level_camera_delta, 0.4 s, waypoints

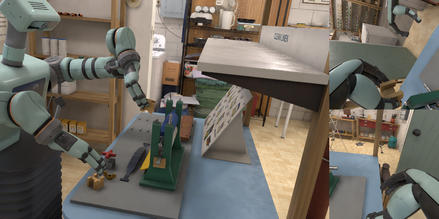R -147 351 619, 34 82 46, 80 0 -59, 48, tips 13 9 105, 18 69 105, 3 70 105. L -39 228 764, 55 84 -2, 1 1 100, 28, tips 13 -18 105, 18 -58 105, 3 -58 105. Base. Camera 504, 2 30 95, 100 -8 0

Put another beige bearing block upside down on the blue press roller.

R500500500500500500501t500500500i500500500m500500500 L544500507499516474485t501481495i500512496m500507498
